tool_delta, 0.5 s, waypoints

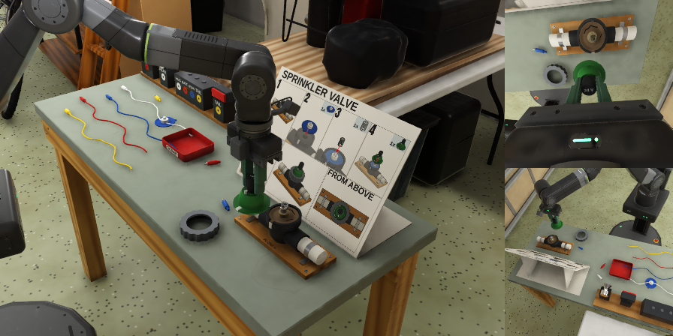R 3 591 845, 0 100 1, 63 0 -78, 25. Camera 770, 0 55 84, 100 0 0

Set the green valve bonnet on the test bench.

R465492568500500500476
